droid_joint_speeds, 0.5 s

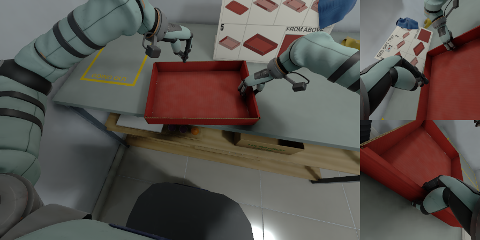R joints 81 57 -67 86 127 -74 -29, 566 -153 798, -1 -12 -99, 3 99 -12, 5, tips 15 34 103, 19 50 104, 5 53 105. L joints 76 59 -40 114 94 -81 46, 547 88 951, 10 -10 -99, -69 71 -14, 0, tips 12 -45 100, 18 -35 103, 4 -40 105. Torso joints 146. Base. Head 12 48. Camera 200 17 1235, 44 14 -89, 20 -98 -5

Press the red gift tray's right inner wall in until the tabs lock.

[0.00, 0.00, 0.00, 0.00, 0.00, 0.00, -0.01, 1.00, 0.004, 0.000, -0.002, 0.000, 0.000, 0.000, 0.000, 0.000, 0.000, 0.00, 0.01, 0.00, 0.00, 0.00, 0.00, 0.01, 1.00, 0.001, -0.003, -0.001, -0.001, 0.003, -0.002, 0.000, 0.000, 0.000, 0.000, 0.000, 0.000, 0.000, 0.00, 0.00]
